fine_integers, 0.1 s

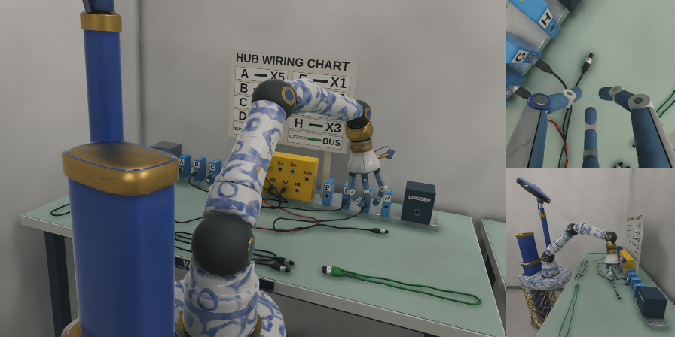R 640 -83 109, 9 -23 -97, -93 -38 0, 28, tips 0 -22 147, 19 11 146, -19 11 147. Base. Camera -491 -396 545, 81 50 -31, 54 -84 6
64042,-8264,10890,24781,-16678,3091,2837,0,-2233,14672,1909,1101,14637,-1912,1124,14663,0,0,0

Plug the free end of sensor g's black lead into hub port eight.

63993,-8398,9264,24379,-17134,3111,2852,0,-2234,14670,1842,1079,14625,-1926,1122,14659,-6,-1,-1
